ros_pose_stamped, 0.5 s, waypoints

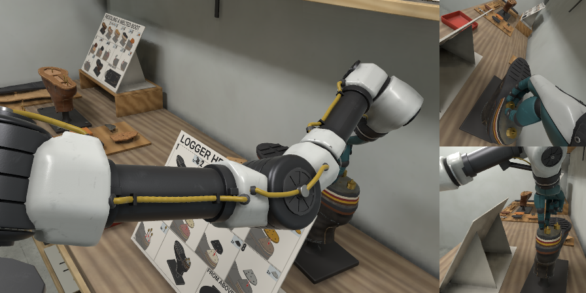R 492 -597 236, 0 1 -100, 85 53 0, 11, tips 15 33 124, 24 60 124, 6 59 125, -10 41 58, -22 41 53. Base. Camera -267 -396 658, 90 4 -44, 7 -100 4
pose: {position: {x: 0.4916, y: -0.5966, z: 0.2361}, orientation: {x: -0.487, y: -0.873, z: -0.002, w: 0.003}}
gripper: {position: 0.0112}
thumb: {thumb_x: 0.0153, thumb_y: 0.0333, thumb_z: 0.1241}
index: {index_x: 0.0238, index_y: 0.0596, index_z: 0.1244}
middle: {middle_x: 0.0061, middle_y: 0.0594, middle_z: 0.1245}
ring: {ring_x: -0.0097, ring_y: 0.0409, ring_z: 0.0575}
little: {little_x: -0.0217, little_y: 0.0410, little_z: 0.0526}
base: {forward: 0.0000, left: 0.0000, turn_left: 0.000}

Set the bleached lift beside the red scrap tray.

pose: {position: {x: 0.4919, y: -0.5968, z: 0.2375}, orientation: {x: -0.479, y: -0.878, z: 0.001, w: 0.001}}
gripper: {position: 0.0000}
thumb: {thumb_x: 0.0161, thumb_y: 0.0426, thumb_z: 0.1218}
index: {index_x: 0.0233, index_y: 0.0572, index_z: 0.1237}
middle: {middle_x: 0.0060, middle_y: 0.0553, middle_z: 0.1242}
ring: {ring_x: -0.0099, ring_y: 0.0437, ring_z: 0.0554}
little: {little_x: -0.0216, little_y: 0.0417, little_z: 0.0513}
